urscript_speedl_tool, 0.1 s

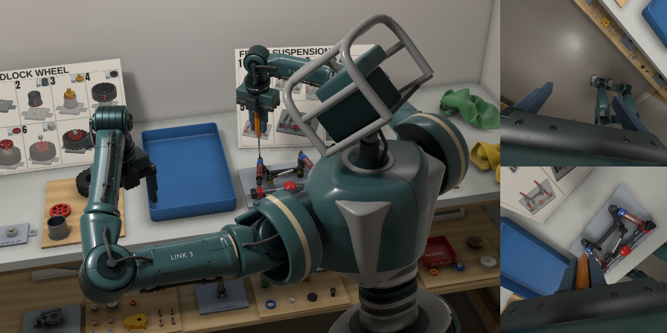R -12 1051 1667, 0 100 1, 89 1 -46, 20. L -283 905 1138, 0 100 0, 79 0 62, 110. Base. Camera 1213, -2 58 81, 100 3 0

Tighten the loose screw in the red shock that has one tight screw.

speedl(in_tool([0.001, 0.009, 0.000, 0.01, 0.00, 2.18]), a=5) # right
rq_move(220) # right
speedl(in_tool([0.000, 0.000, 0.000, 0.00, 0.00, 0.00]), a=5) # left
rq_move(0) # left
set_base([0.000, 0.000, 0.00])
